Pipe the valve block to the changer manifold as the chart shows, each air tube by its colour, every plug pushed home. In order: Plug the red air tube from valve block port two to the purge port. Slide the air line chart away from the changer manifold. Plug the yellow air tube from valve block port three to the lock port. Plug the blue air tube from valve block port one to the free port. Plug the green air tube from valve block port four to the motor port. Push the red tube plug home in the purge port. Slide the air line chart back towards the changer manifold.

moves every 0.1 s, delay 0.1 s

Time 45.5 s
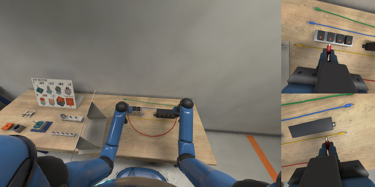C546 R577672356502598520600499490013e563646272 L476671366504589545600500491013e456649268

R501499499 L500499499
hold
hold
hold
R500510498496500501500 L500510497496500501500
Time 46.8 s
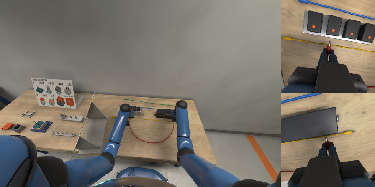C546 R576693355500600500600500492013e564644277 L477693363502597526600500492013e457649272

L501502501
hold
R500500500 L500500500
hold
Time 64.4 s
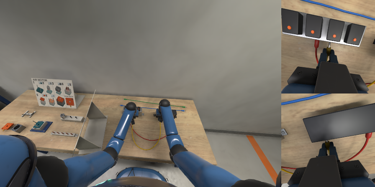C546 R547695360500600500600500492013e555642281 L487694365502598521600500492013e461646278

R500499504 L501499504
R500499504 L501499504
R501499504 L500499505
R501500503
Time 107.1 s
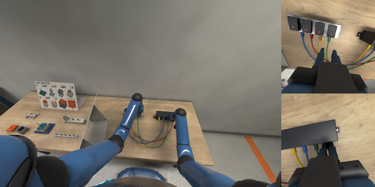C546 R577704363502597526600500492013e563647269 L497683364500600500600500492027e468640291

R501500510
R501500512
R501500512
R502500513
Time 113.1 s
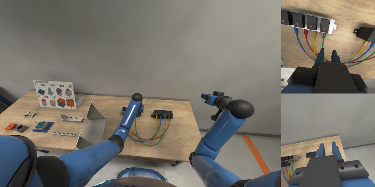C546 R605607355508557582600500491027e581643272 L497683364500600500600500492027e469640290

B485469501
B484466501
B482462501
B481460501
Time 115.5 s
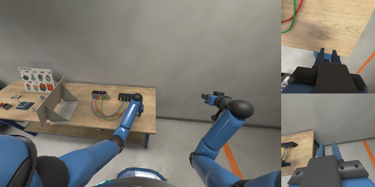C546 R605607355507557582600500491027e580643273 L497683364500600500600500492027e468640291

B495490500
B497494500
hold
hold
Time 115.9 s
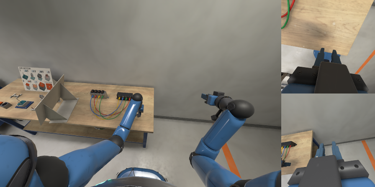C546 R605607355507557582600500491027e579643273 L497683364500600500600500492027e467640291

hold
hold
hold
hold
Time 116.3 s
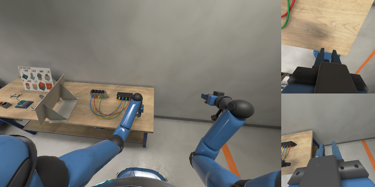C546 R605607355508557582600500491027e580643273 L497683364500600500600500492027e468640291

L488496498503501501500
L473492497506501502503
L460488495508501502500
L453486494510502502504
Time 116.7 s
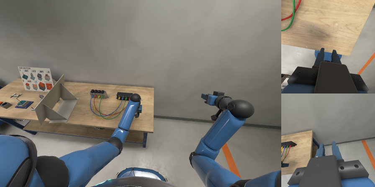C546 R605607355507557582600500491027e579643273 L489681363499600506600502491027e463643285

L450485494511502503500
L450485494511502503500
L451485494511502504500
L451485494511502504504
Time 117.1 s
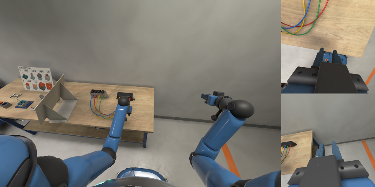C546 R605607355507557582600500491027e580643273 L468674360496597522599507489031e455648273

L450484494511502503500
L450484494511502503500
L450484494511502504500
L451484494511502504503
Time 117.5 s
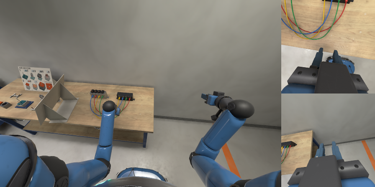C546 R605607355507557582600500491027e579643273 L446667357492592539598514487035e451651263

L451484494511502503500
L451484494511502503500
L451484494511501504500
L451484494511501504503
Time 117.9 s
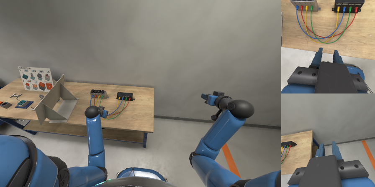C546 R605607355507557582600500491027e579643273 L424660354490584554597520487038e449651256

L450483493511502503500
L450483493511502503500
L451483494511501503500
L451484493511501503503
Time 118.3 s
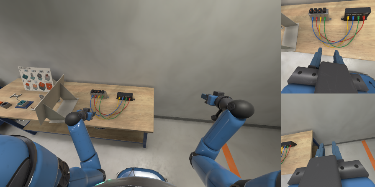C546 R605607355507557582600500491027e579643273 L402653351488573567596527488041e447651255

L451483493511502504500
L451482493511502504500
L451483493511501503500
L451483493511501503503
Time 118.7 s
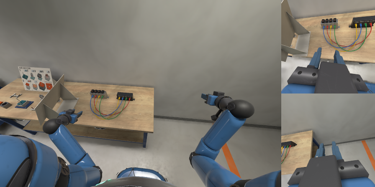C546 R605607355507557582600500491027e579643273 L381645348487560579594533490044e440650258

L451483493511502503500
L451483493511502503500
L451482492511501503500
L451482492511501503504
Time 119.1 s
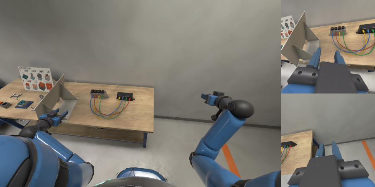C546 R605607355507557582600500491027e579643273 L359638345487545588592539494047e428648261

L451482492511502503500
L452482492511502503500
L452483492511502503500
L451483492511501503503
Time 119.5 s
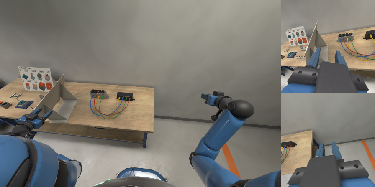C546 R605607355507557582600500491027e579643273 L338630341489529595590543497051e412642262

L451482491510501503500
L452482491510502503500
L452482491511502503500
L453483492511501503500
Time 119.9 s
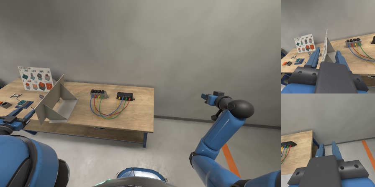C546 R605607355507557582600500491027e579643273 L316622337491513599588548502054e395631262

L460485493509500502500
L470488494507500502503
L484494497
L496498499
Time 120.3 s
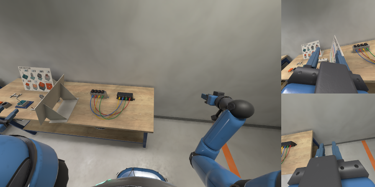C546 R605607355507557582600500491027e580643273 L300617334492500600586550507054e383620262

hold
hold
hold
hold
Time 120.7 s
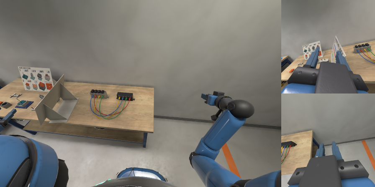C546 R605607355507557582600500491027e579643273 L300616334492500600586550507057e383620262

hold
hold
R500501500 L500501500
R500505500e500505500 L500505500e499504500
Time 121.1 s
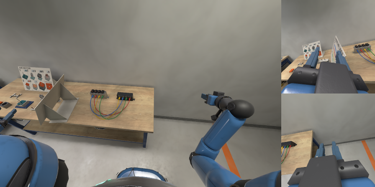C546 R605607355508557582600500491027e579643273 L300617334492500600586550507057e384620262

R500510500e500511501 L500510500e499510500
R500515500e501516501 L500515500e499516500
R500520500e500520499 L500520500e499518500
R500525500e498522496 L500525500e499520500
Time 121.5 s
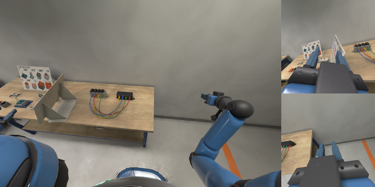C546 R605608355507557582600500491027e579644273 L300617334492500600586550507057e383621262

R500524500e498522497 L500524500e500520500
R500520500e500521499 L500520500e499520500
R501519499e501520501 L500519500e499520500
R501520500e501520500 L501519500e499520500
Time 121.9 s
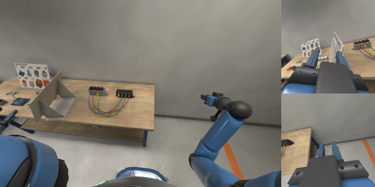C546 R605609355507557582600500491027e579645272 L300618334492500600586550507057e383621262

R500521500e500520499 L501520500e500520500
R500519500e500520500 L500519500e499519500
R500519500e500520500 L500520499e499519500
R500519500e500519500 L500519499e499519500
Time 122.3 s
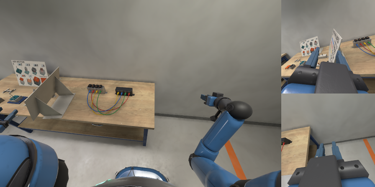C546 R605609355507557582600500491027e579645272 L300618334492500600586550507057e383621262

R500518499e500519501 L500518500e499519500
R500519499e500519501 L500518500e499519500
R500520500e500520500 L500519500e499519500
R500520500e500520500 L500520500e499519500
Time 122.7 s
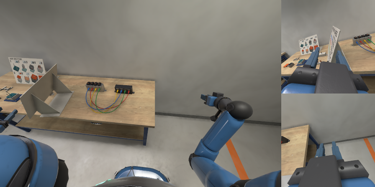C546 R605609355507557582600500491027e578645272 L300618334492500600586550507057e383621262

R500518500e501519501 L500519500e499519500
R500518500e501519501 L500518500e500519500
R500518500e501519501 L501518500e500519500
R500519500e500519500 L501519500e500519500
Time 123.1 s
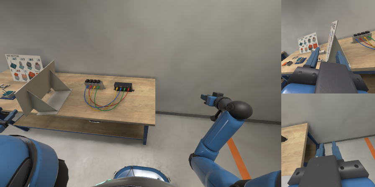C546 R605609355507557582600500491027e579645272 L300618334492500600586550507057e383621262

R500518500e500519500 L500518500e499518500
R500516500e502518503 L500515499e499518500
R500510499e504515506 L500510499e499517500
R500504500 L500505500
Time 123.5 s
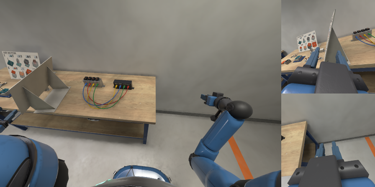C546 R605608355507557582600500491027e579644273 L300617334492500600586550507057e383621262

hold
hold
R500501499
hold
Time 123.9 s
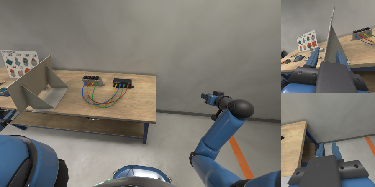C546 R605607355507557582600500491027e579643273 L300616334492500600586550507057e383620262

hold
L499501510500501500500
L498501523500501500483
L498500533
